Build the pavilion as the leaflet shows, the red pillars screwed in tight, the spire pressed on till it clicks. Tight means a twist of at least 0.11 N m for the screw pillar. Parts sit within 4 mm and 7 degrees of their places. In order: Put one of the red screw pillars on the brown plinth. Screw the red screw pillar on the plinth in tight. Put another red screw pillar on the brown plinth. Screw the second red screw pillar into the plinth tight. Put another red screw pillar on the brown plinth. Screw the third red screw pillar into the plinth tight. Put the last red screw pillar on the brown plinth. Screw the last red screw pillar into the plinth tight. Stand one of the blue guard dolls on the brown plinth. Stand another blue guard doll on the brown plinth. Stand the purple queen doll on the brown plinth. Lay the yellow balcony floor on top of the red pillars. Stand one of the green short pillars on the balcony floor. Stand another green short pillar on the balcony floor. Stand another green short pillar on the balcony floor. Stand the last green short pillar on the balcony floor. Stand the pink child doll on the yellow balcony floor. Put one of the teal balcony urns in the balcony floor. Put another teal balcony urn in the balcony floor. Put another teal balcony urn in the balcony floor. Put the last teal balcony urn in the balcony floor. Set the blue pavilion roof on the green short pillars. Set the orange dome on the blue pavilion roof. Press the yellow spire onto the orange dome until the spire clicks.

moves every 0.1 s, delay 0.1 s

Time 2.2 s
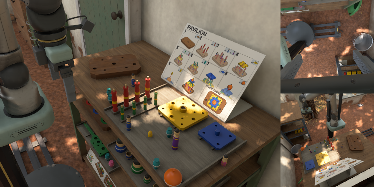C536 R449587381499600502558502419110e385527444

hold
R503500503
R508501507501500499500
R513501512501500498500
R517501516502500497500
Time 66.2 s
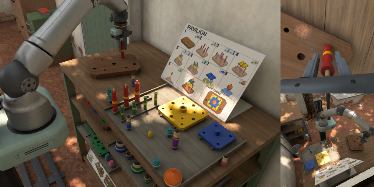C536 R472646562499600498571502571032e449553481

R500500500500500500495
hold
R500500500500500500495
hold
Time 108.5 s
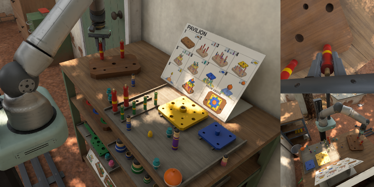C536 R443644555502600499401502512021e451545474

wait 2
R500500500500506500500
R500501500500514500500
R500501500500522500500
R500501500500529500500
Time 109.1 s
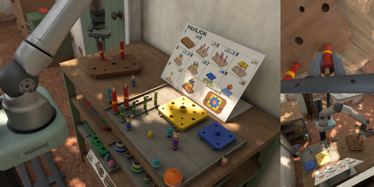C536 R443644555502600499403502526021e450544474

R500501500500536500500
R500501500500542500500
R500501500500545500500
R500501500500545500500
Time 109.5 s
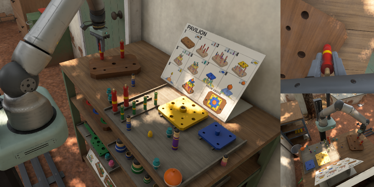C536 R443644555501600499433502574021e446542475

R500501500500545500500
R500501500500546500500
R501501500500546500500
R501501500500545500500e483496506
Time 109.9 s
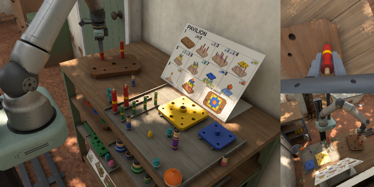C536 R444644554500600498496502600021e440539476

R501502500500545500500
R501502501500545500500
R501502500500545500500
R501502500500546500500
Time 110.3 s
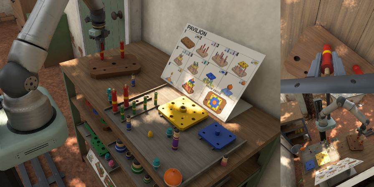C536 R444644554499600499561502579021e433538478

R501501500500546500500
R501501500500545500500
R501501500500545500500
R501501500500545500500
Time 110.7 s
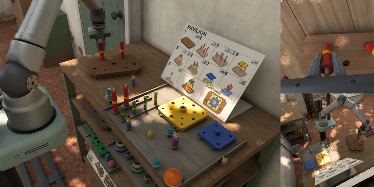C536 R444644554498600500598502522021e427537480

R501501500500545500500
R501501500500546500500
R501501500500546500500
R501501500500545500500
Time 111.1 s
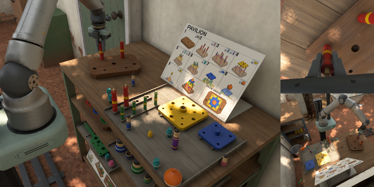C536 R443644554498600501589502454021e421537481

R501501500500545500500
R500501500500545500500
R500501500500546500500
R500501500500545500500
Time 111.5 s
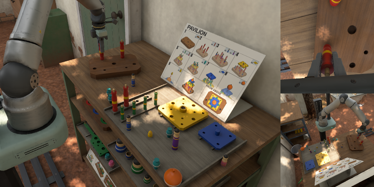C536 R443644554499600502539502408021e416537483

R500501500500545500500
R500501500500546500500
R500501500500545500500
R500502500500545500500e484506506
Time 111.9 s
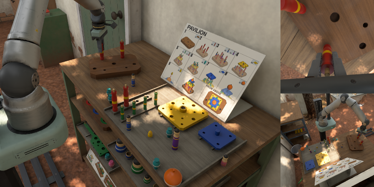C536 R443644554501600502471502404021e410538485

R500502500500545500500
R500502500500545500500
R500502500500545500500
R500502501500546500500
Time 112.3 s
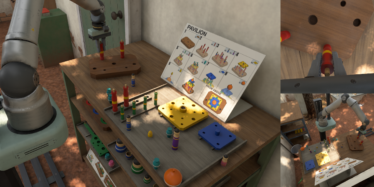C536 R443644554502600501417502444021e403541487

R500502501500546500500
R500502501500544500500
R501502501500539500500
R501502501500532500500
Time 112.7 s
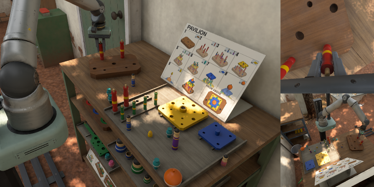C536 R443644555502600499400502509021e398544489

R501502500500524500500
R501502500500517500500
R501502500500510500500
R501502500500504500500
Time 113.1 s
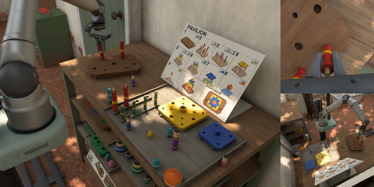C536 R443644555501600499409502541021e395545490

R501502500500502500500
hold
hold
R501502501500500500500
hold
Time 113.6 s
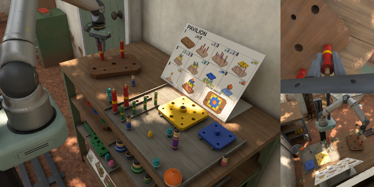C536 R443644555501600499410502545021e394546490

hold
R501502500500500500515
R501502500500500500512
hold
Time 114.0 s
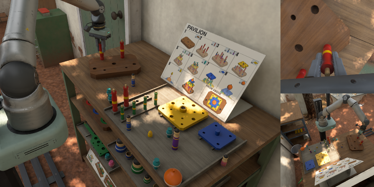C536 R444644555501600499411502546035e394546490

hold
R500500500500496500500
R500500501500489500500
R500499500500481500500
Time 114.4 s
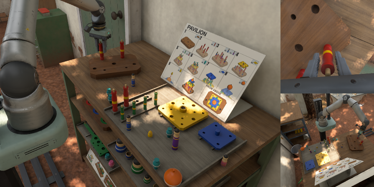C536 R444645555501600499410502543033e394546490

R499499500500474500500
R500500499501466500500e506494497
R500500500501458500500
R500500500500453500500
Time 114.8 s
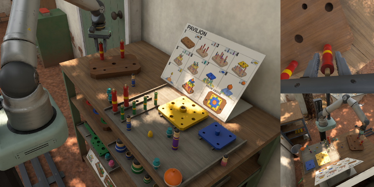C536 R444645555502600500400502506033e397544489

R501500500500452500500
R500500500500452500500
R499500500500452500500
R500500500500452500500
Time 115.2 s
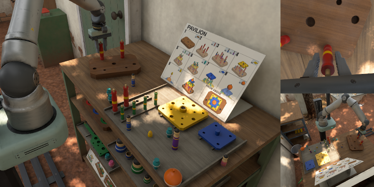C536 R444645554501600501421502438033e403541487

R500500500500452500500
R499500500500452500500
R499500500500452500500
R500500500500452500500
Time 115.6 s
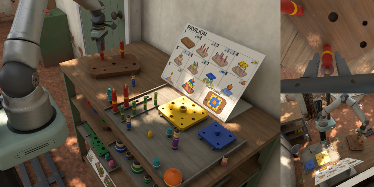C536 R443645554501600502483502401033e410538485

R500500500500452500500
R500500500499452500500
R500500499499452500500
R500500500500452500500
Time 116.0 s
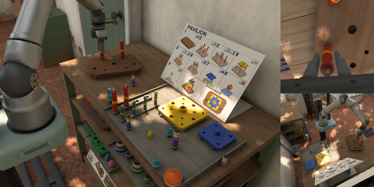C536 R443645554499600501554502416033e416537483

R500499500500452500500
R500499500500452500500
R500500501500452500500
R500500500500452500500e511501497
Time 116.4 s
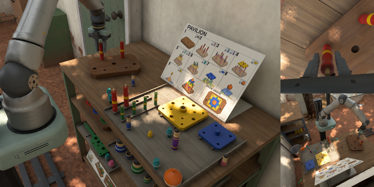C536 R443645554499600500597501474033e423537481

R500500500500452500500
R500500500500452500500
R501501500500452500500
R500501500500452500500
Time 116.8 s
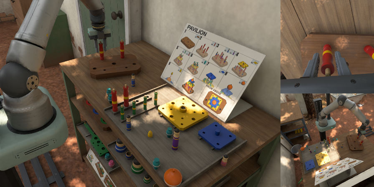C536 R444645554499600500589501546033e428537480

R500500499500452500500
R500500499499452500500
R500500500499452500500
R499500501500452500500
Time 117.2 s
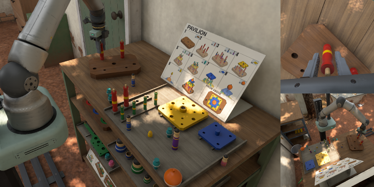C536 R444645554500600498535502594033e435538478

R500500500500452500500
R500500499500452500500
R500500500500452501500
R500500500500452501500
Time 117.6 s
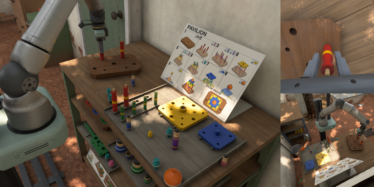C536 R444645554501600498463502593033e442540476

R500500500500452500500
R500500500500456500500
R500500500500462500500
R500500500500470500500
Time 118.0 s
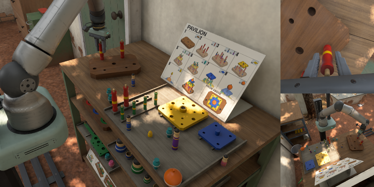C536 R443645554502600499411502546033e448543475

R500501500500478500500
R500500501500487500500
R500500501500495500500
hold
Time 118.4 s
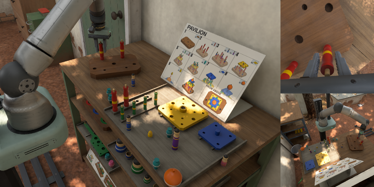C536 R443645555502600499401502513033e451545474

hold
hold
R500500500500500500467
hold
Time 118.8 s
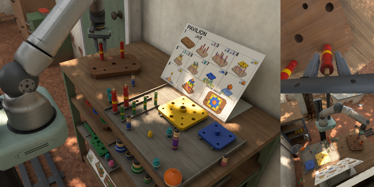C536 R443645555502600499401502512033e451545474

hold
hold
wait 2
R499500500500507500500
R499499500500515500500
